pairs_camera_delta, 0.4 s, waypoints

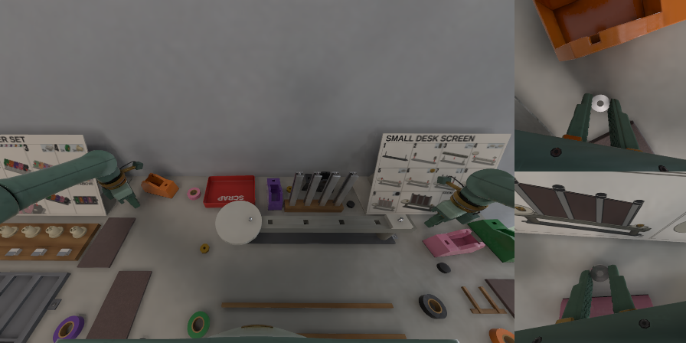R 619 179 604, 0 68 73, 96 -20 19, 22. L -475 119 664, -1 68 73, 69 53 -49, 22. Base. Head 0 47. Camera 593, 0 -68 -73

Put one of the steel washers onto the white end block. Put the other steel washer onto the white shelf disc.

R: position x=-92 y=-58 z=-78 rotation rx=-0.2 ry=-15.4 rz=-15.7 grip=-4 | L: position x=+104 y=-29 z=-71 rotation rx=-0.1 ry=+7.5 rz=+8.0 grip=-4 | base forward=+0 left=+0 turn_left=+0.0
